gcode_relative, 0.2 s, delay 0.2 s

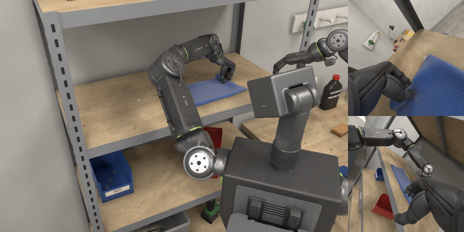R 451 25 1503, 1 21 -98, 4 98 21, 53, tips 12 6 104, 17 72 105, 3 72 105, -10 72 102, -23 74 92. L 601 252 1388, 0 1 -100, -74 67 0, 7, tips 12 -22 105, 18 -42 105, 3 -41 106, -11 -39 103, -23 -40 92. Camera -602 44 2010, 78 29 -55, 34 -94 -1

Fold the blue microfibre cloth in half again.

T2 G91 G1 X0.0 Y0.1 Z0.0 A0.0 B0.0 C0.0 S0.0
T2 M100 (thumb) 0.9 -2.4 -0.2
